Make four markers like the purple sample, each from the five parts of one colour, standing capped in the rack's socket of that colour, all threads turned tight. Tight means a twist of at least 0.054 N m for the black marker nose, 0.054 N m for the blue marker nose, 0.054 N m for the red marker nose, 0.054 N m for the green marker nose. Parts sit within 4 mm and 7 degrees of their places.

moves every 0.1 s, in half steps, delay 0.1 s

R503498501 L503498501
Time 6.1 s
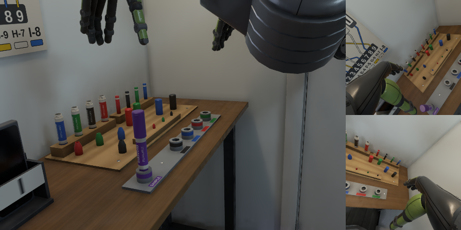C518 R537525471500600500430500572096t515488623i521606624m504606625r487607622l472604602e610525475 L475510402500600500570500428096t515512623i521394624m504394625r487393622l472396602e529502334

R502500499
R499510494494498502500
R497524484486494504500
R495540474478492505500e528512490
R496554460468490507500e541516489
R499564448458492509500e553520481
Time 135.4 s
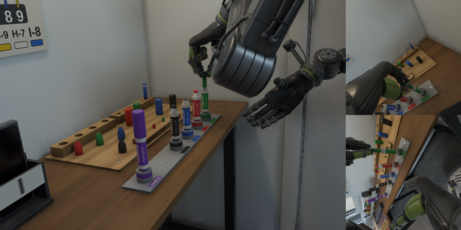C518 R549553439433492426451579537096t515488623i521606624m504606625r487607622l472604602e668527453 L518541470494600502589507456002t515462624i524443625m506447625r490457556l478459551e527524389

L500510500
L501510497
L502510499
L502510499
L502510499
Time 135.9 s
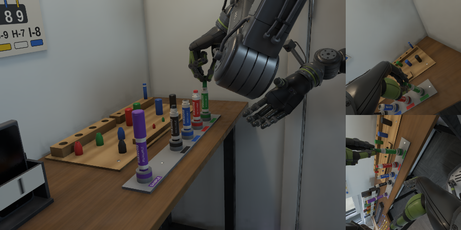C518 R549553439433492426451579537096t515488623i521606624m504606625r487607622l472604602e668527453 L518544470494600502589507456002t515462624i524443625m506447625r490457556l478459551e528524388

L500510500
L500510500
L502506499
L502502499
hold
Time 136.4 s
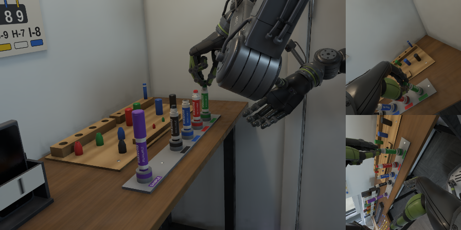C518 R549553439433492426451579537096t515488623i521606624m504606625r487607622l472604602e668527453 L518547470494600503589507456002t515462624i524443625m506447625r490457556l478459551e528524387

Lt500492497i499507497
Lt500493498i499506498m500501499
Lt500497499i499502499m500501500
Lt500501500i500499500m500499500
Lt500503500i500497500m500497500
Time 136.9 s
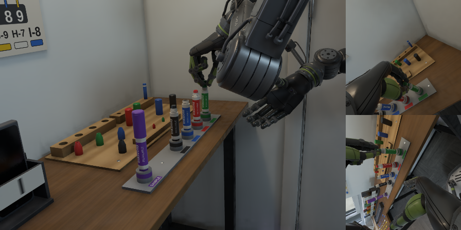C518 R549553439433492426451579537096t515488623i521606624m504606625r487607622l472604602e668527453 L518547470494600502589507456003t515462624i524443625m506446625r490457556l478459551e529524386

Lt500505500i500495500m500495500
Lt500511500i500489500m500485500r500500503l500501501
Lt500509500i499492500m500488500r500501504l501502505
Lm500492500r500502507l500501504
Ll500501503
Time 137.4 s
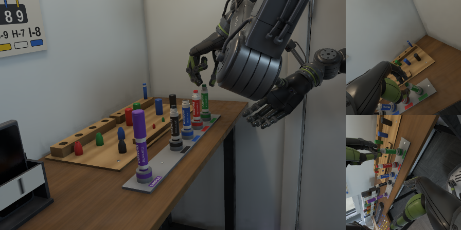C518 R549553439433492426451579537096t515488623i521606624m504606625r487607622l472604602e668527453 L518547470494600502589507456024t515472624i524433625m506434625r490458558l478460553e528524386

Li500501500r499499503l500500502
Lr500500502
Lr500500502l501500502
hold
Lr500500501l500500502
Lr500501501
hold
L500492500
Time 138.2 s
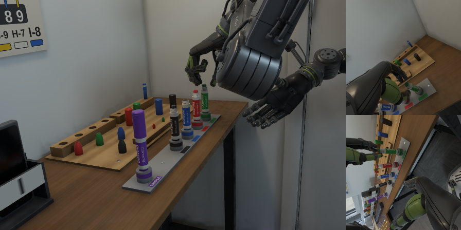C518 R549553439433492426451579537096t515488623i521606624m504606625r487607622l472604602e668527453 L518547470494600502589507456027t515474624i523433625m506432625r490459565l478460559e529524387

L500484500
L497478503l501501501e488494512
L491474510500498500500
L480480520
L473492529499498498500
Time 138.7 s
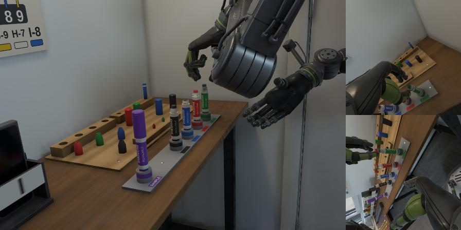C518 R549553439433492426451579537096t515488623i521606624m504606625r487607622l472604602e668527453 L516542472494600502590507456027t515474624i523433625m506432625r490460566l479461560e526523390

L467498534499496498500
L464500537500496500500
L461500541500496500500
L459498542500496500500
L457498542501496497500
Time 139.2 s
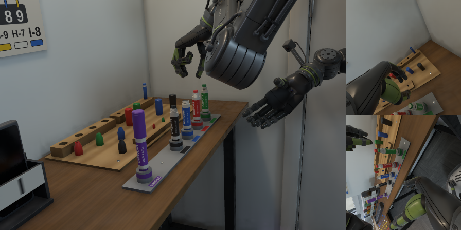C518 R549553439433492427451579537096t515488623i521606624m504606625r487607622l472604602e668527453 L508542481495600501591506459027t515474624i523433625m506432625r490460566l479461560e525521398

L456498543501496497500e484482539
L455498546500494500500e483478542
L455498546500494500500
L455500546
L455502548502496499500
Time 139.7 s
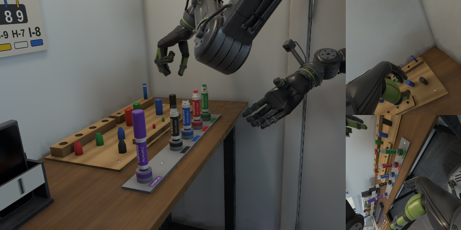C518 R548553439433492427451579537096t515488623i521606624m504606625r487607622l472604602e668527453 L494542494497600501593503464027t515474624i523433625m506432625r490460566l479461560e521515412

L456502545501494497500
L458500544
L458500544500496500500
L457502542500496500500
L459502537500496500500
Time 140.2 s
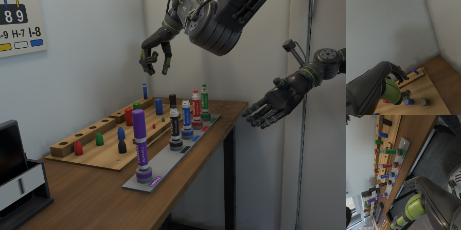C518 R548553439433492427451579537096t515488623i521606624m504606625r487607622l472604602e668527453 L483543506498600500594502467027t515474624i523433625m506432625r490460566l479461560e520508423

L464506533500496500500
L469514529502496499500
L475524524503496501500
L481526517501496502500
L486524513e500472526
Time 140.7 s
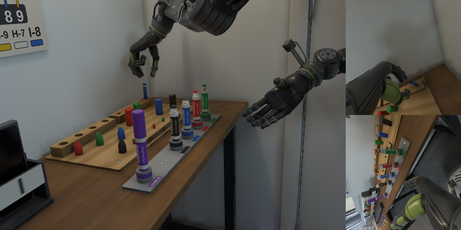C518 R548553439433492427451579537096t515488623i521606624m504606625r487607622l472604602e668527453 L473547515500600500596500471027t515474624i523433625m506432625r490460566l479461560e520499434

L492514508
hold
hold
hold
hold
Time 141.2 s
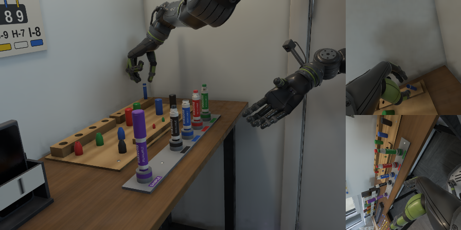C518 R548553439433492427451579537096t515488623i521606624m504606625r487607622l472604602e668527453 L471551517499600500596501472027t515474624i523433625m506432625r490460566l479461560e520496437

L502504499
L502510499
L504512498501498497500e496494502
L503512497e494492501
L501512497e497494503
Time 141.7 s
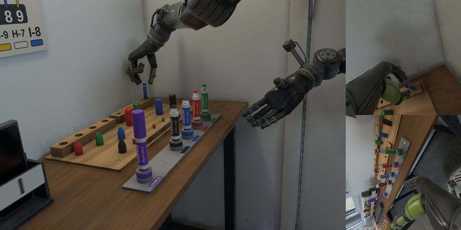C518 R549553439433492426451579537096t515488623i521606624m504606625r487607622l472604602e668527453 L471554517500600500596500472027t515474624i523433625m506432625r490460566l479461560e520495438

L500510500e500494504
hold
L502498499
hold
hold
L503500497t500496500i500504500m500505500
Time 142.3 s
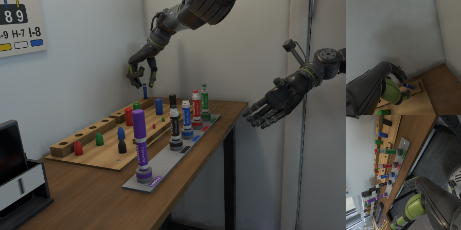C518 R549553439433492426451579537096t515488623i521606624m504606625r487607622l472604602e668527453 L471556518500600500596500473027t515474624i523433625m506432625r490460566l479461560e520494438

L502500495
Lt500496500i500505500m500505500
L501496497t500496500i500505500m500505500
Li500505500m500505500
Lt500497500i500505500m500505500
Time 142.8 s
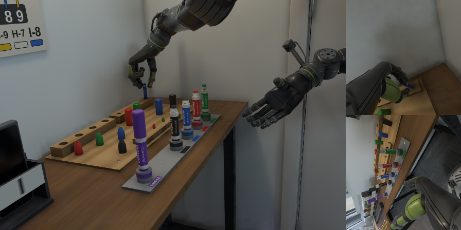C518 R548553439433492426451579537096t515488623i521606624m504606625r487607622l472604602e668527453 L472556517500600500596500472013t515468624i524440625m506440625r490460566l479461560e520495437

Lt500496500i500505500m500505500
Lt500496500i500505500m500505500
Lt500496500i500505500m500505500
Lt500499500i500502500m500501500
Lt501495498i499503498m500501498r500500499l500500499
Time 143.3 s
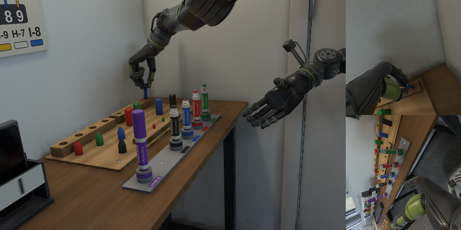C518 R549553439433492426451579537096t515488623i521606624m504606625r487607622l472604602e668527453 L471556517500600500596500472006t515466625i524445626m506446626r490460566l479461560e520495437

Lt501490497i499504498m500503498r500500497l500500497
Lt501488496i499505497m500504497l501500497
Li499506498m500505498r500500497
L502496499t501492497m500504498r500500497l501499497
L502492499t501493498
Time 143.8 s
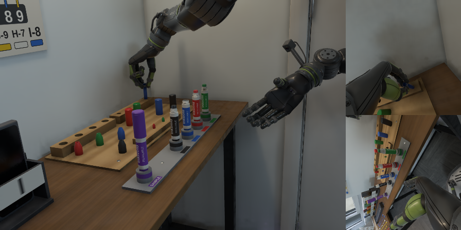C518 R548553439433492426451579537096t515488623i521606624m504606625r487607622l472604602e668527453 L471556517500600500596500473003t515464624i524445625m507446625r490460563l480461557e520495437

L502484499m499504499r500500497l500500498
L501478497r500500497l500500498
L501472497
L502470499
L502466499t502491498m500502499r500499498l500499498
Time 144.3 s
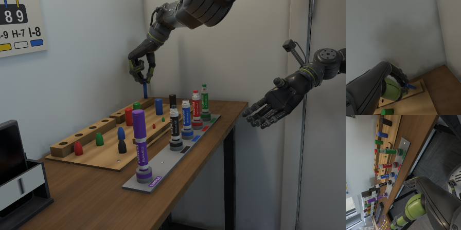C518 R548553439433492426451579537096t515488623i521606624m504606625r487607622l472604602e668527453 L471551517500600500596500473003t515465624i524446625m506447625r490460559l479460553e518495436

L502464499
L503464497
L506466489r499499499l500499499
L510468478500502500500
L516472467
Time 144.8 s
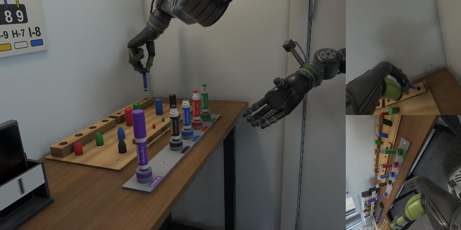C518 R549553439433492426451579537096t515488623i521606624m504606625r487607622l472604602e668527453 L472542516500600500596500472003t515464624i524445625m506447625r490459557l479459551e516495434

L520478456i498506498m500503498r500498499l500499500
L522484449501500502500t502490497m500504498
L523486447t502489496i498507497e484524448
L524488444498502501500t502488496i498508497e483520446
L525488441
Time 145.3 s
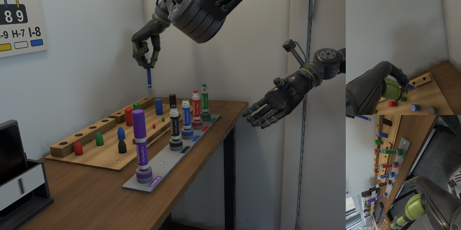C518 R548553439433492426451579537096t515488623i521606624m504606625r487607622l472604602e668527453 L478537503499600501596502472003t515463624i524445626m506447625r490457556l478458551e512502421

L524486439500502500500
L524484439
L526484439
L528484438
L528484438498502501500
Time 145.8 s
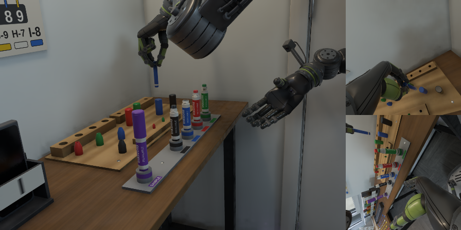C518 R548553439433492426451579537096t515488623i521606624m504606625r487607622l472604602e668527453 L484534486498600501595502470003t515463624i524445626m506447625r490457556l478458551e509508406

L528484438
L528484440e493504449
L528484440500500500500e493502449
L528484440501502502500e497502447
L528486440
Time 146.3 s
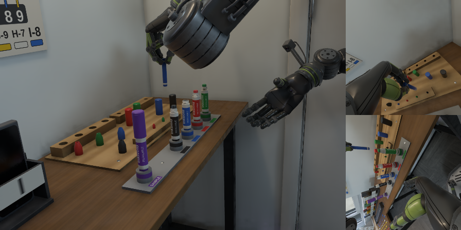C518 R548553439433492426451579537096t515488623i521606624m504606625r487607622l472604602e668527453 L491530470497600502595503469003t515463624i524445626m506447625r490457556l478458551e508510392

L527490441
L525492441
L523494442498502501500
L524498444
L523498448t502491497
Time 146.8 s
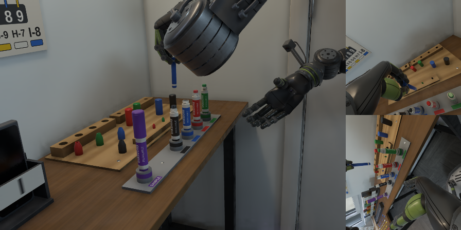C518 R548553439433492426451579537096t515488623i521606624m504606625r487607622l472604602e668527453 L498528453496600502594504468003t515463624i524445626m506447625r490457556l478458551e509510377

L521500454500500500500t502493498i498507498m500502499
L518502457e503486451
L517504460
L516510467500502500500
L512514477
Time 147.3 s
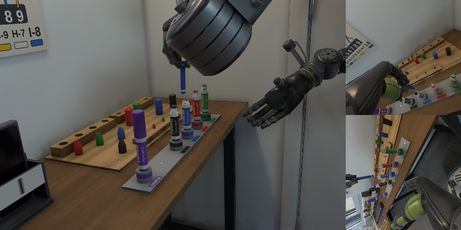C518 R548553439433492426451579537096t515488623i521606624m504606625r487607622l472604602e668527453 L503529441496600502594505467003t515464624i524445626m506447625r490457556l478458551e510508363

L506508489
hold
L503498501498500501500
hold
hold
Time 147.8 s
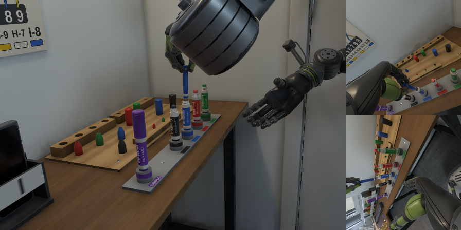C518 R548553439433493426451579537096t515488623i521606624m504606625r487607622l472604602e668527453 L504531438495600502594505467003t515464624i524445626m506447625r490457556l478458551e511507358

hold
hold
hold
L500500504
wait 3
L503498501502500499500
L501500502
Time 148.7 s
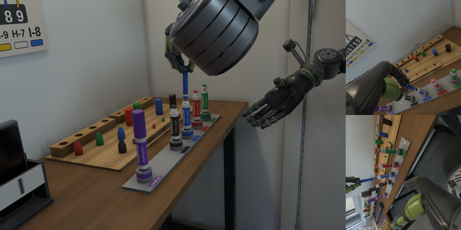C518 R548553439433492426451579537096t515488623i521606624m504606625r487607622l472604602e668527453 L504531439496600502594505467003t515464624i524445626m506447625r490457556l478458551e511507359

L499502503502500499500
L498504501501500497500
L500502500501500497500
L501500502502500499500
L503500501
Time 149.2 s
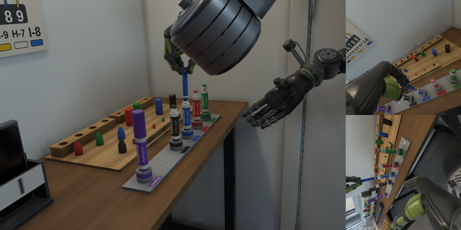C518 R548553439433492426451579537096t515488623i521606624m504606625r487607622l472604602e668527453 L503532439497600503594504467003t515464624i524445626m506447625r490457556l478458551e512506357

Lt501492498i498507497m500501500
hold
L501498502
hold
hold
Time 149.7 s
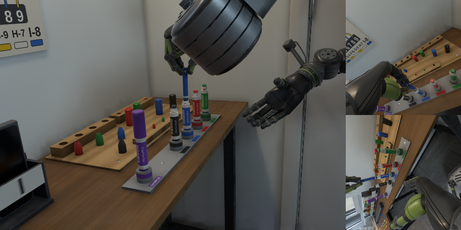C518 R548553439433492426451579537096t515488623i521606624m504606625r487607622l472604602e668527453 L503532439497600504594504467003t515464624i523445626m506446625r490457556l478458551e512506357

hold
L501498502497500499500
hold
L501498502496500500500
L498498501496500500500
L499498503496500500500
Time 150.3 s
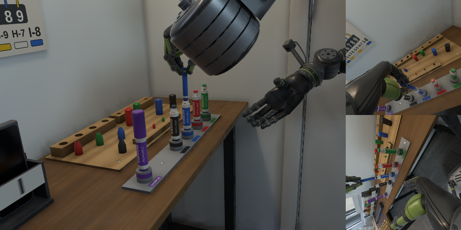C518 R548553439433492426451579537096t515488623i521606624m504606625r487607622l472604602e668527453 L503532439498600501594502466003t515464624i523445626m506446625r490457556l478458551e511507358

hold
L503498501497500499500
hold
hold
L501498502
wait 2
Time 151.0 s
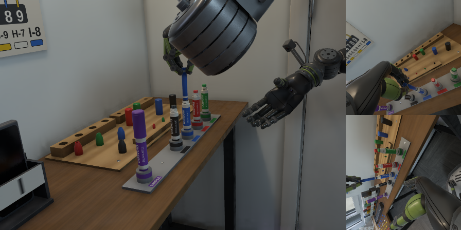C518 R548553439433492426451579537096t515488623i521606624m504606625r487607622l472604602e668527453 L503532439499600499594501467003t515464624i523445626m506446625r490457556l478458551e511507360

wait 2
L503500501
L503502501
L503504501
L503506501
L501506502
L501506502
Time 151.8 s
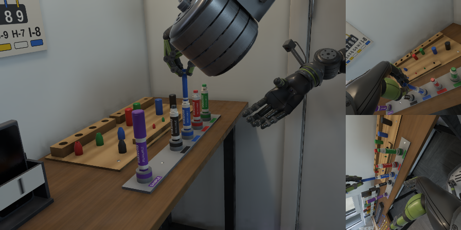C518 R548553439433492426451579537096t515488623i521606624m504606625r487607622l472604602e668527453 L503533439499600499594501467003t515464624i523445626m506446625r490457556l478458551e511507359

L503508501
L503510501
L500510500
L500508500
L501508502
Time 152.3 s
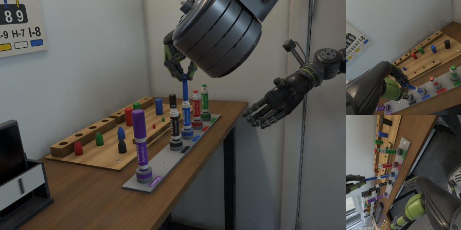C518 R548553439433492426451579537096t515488623i521606624m504606625r487607622l472604602e668527453 L503536439499600499594501466003t515464624i523445626m506446625r490457556l478458551e512507358

L501510502
L503510501
L503510501
L501510502
L501510502
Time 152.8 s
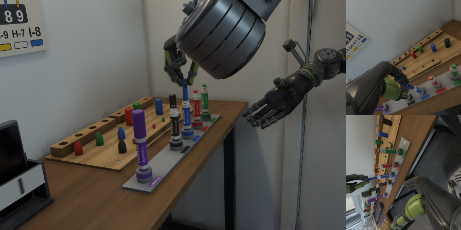C518 R548553439433492426451579537096t515488623i521606624m504606625r487607622l472604602e668527453 L503539439499600499594501467003t515464624i523445626m506446625r490457556l478458551e513508357

L501510502
L503508501
L503508501
L503510501
L502512499
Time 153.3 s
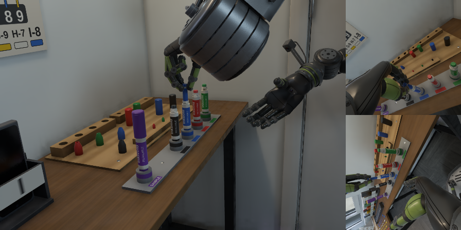C518 R548553439433492426451579537096t515488623i521606624m504606625r487607622l472604602e668527453 L503542439499600499594501466003t515464624i523445626m506446625r490457556l478458551e514508356

L502510499
L501510502
L501510502
L501508502
L500508500
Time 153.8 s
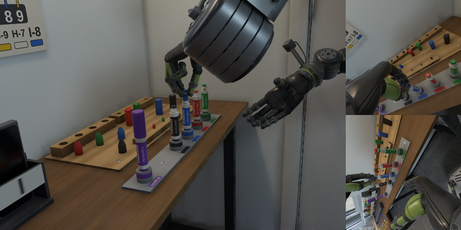C518 R548553439433492426451579537096t515488623i521606624m504606625r487607622l472604602e668527453 L503545439499600499594501467003t515464624i523445626m506446625r490457556l478458551e515509356

hold
hold
hold
L503500501t501495498i499504498
Lt500499500i500501500m500501500
Lt500502500i500498500m500498500
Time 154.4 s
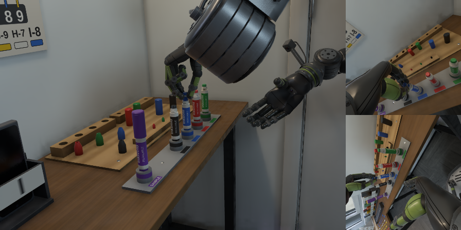C518 R548553439433492426451579537096t515488623i521606624m504606625r487607622l472604602e668527453 L503547439499600499594501467003t515464624i524445626m506446625r490457556l478458551e516509355

L501498502t500504500i500496500m500496500
Lt500508500i500490500m500489500r500501501l500501501e494496501
Lt500513500i500485500m500484500r500501502l500500503
Lt500508500i500490500m500488500r500502506l500501504
Lt500503500m500494500r500501504l501502506
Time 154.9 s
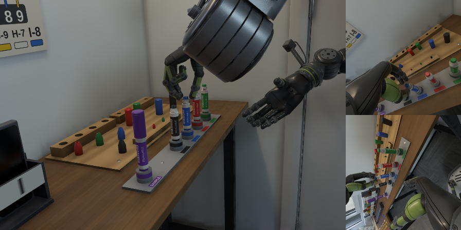C518 R548553439433493426451579537096t515488623i521606624m504606625r487607622l472604602e668527453 L503547439499600499594501466022t515473625i524435626m506436625r490458557l478458552e515508355

Lm500499500
Lr500500502l500501502
Ll500500502
Lr500500502
Lr500500502
Lr500500502
Lr500500502l501501501
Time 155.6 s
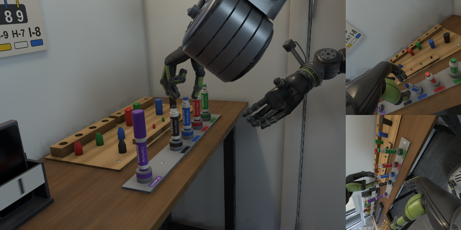C518 R548553439433492426451579537096t515488623i521606624m504606625r487607622l472604602e668527453 L503547439499600499594501467031t515476625i524430626m506430625r490459564l478460559e515508355

L501494502r500500502
L501488502
L498480501
L490476502500502500500
L477478503500504500500
L463488505500506500500
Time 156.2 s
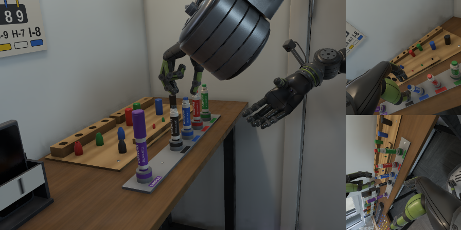C518 R548553439433492426451579537096t515488623i521606624m504606625r487607622l472604602e668527453 L502543439499600499594501466031t515476625i524430626m506430625r490459566l479461560e513507356

L450498506500508500500
L442502508500508500500
L438504507500508500500
L433504507500508500500
L431506508502508499500
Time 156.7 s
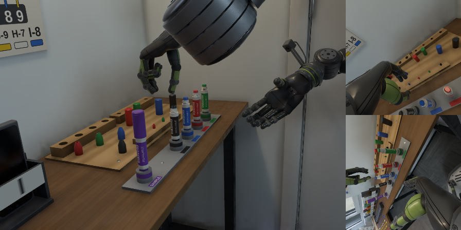C518 R548553439433493426451579537096t515488623i521606624m504606625r487607622l472604602e668527453 L488543440499600499591501460031t515476625i524430626m506430625r490459566l479461560e509502354

L432512510503510501500
L438520507501510502500
L446528506500508500500
L454536505500508500500
L463540505501508502500
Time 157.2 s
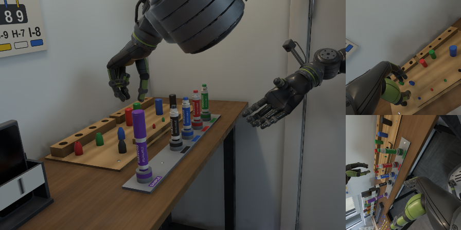C518 R548553439433493427451579537096t515488623i521606624m504606625r487607622l472604602e668527453 L468549443500600500587500451031t515476625i524430626m506430625r490459566l479461560e506499356

L469540505501506502500
L476534504500506500500e497502508
L484524503
L494510501
hold
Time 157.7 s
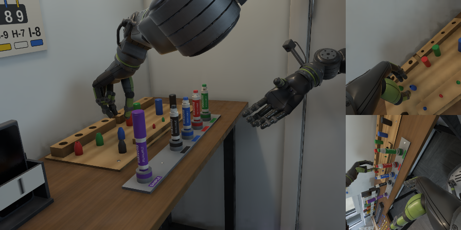C518 R548553439433493426451579537096t515488623i521606624m504606625r487607622l472604602e668527453 L461558443500600500585500447031t515476625i524430626m506430625r490459566l479461560e506500358

L502498499
hold
Lt500501500m500501500
Lt500507501i499492501m499508495
Lt500519502i496479502m499519482
Lt500529500i496470500m499525462
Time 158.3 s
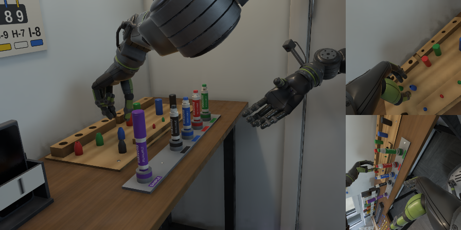C518 R548553439433492426451579537096t515488623i521606624m504606625r487607622l472604602e668527453 L461559443500600500585500447034t515479625i523426627m506435622r490459566l479461560e506500358

Lt501529497i495473496m500518460
Li494485496m501505473
Lt500509498m501501489
Lm501500495
Lm500500496
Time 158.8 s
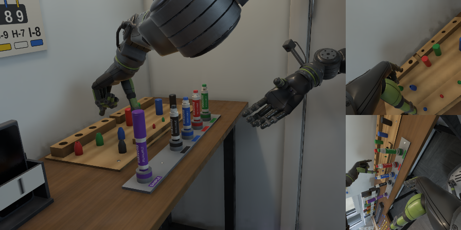C518 R548553439433492426451579537096t515488623i521606624m504606625r487607622l472604602e668527453 L461559443500600500585500447072t515512623i515395624m506457578r490459566l479461560e506500358

Lt500499500i500502501
L503500501t500488502i500517502
L503504503t500484501i500516501
L503508503502500499500t500486501i500512500
L503512501t500490500i500510500
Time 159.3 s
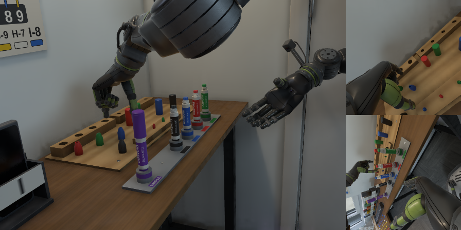C518 R548553439433492426451579537096t515488623i521606624m504606625r487607622l472604602e668527453 L461559444500600500585500447051t515499625i515411625m506456575r490459566l479461560e506501358

L503514501t500488500i500513500
L503514503t500487500i500512500
L503512501t500489500i500512500
L503510501500502500500t500491500i500505500
L501506502t500493500i500505500
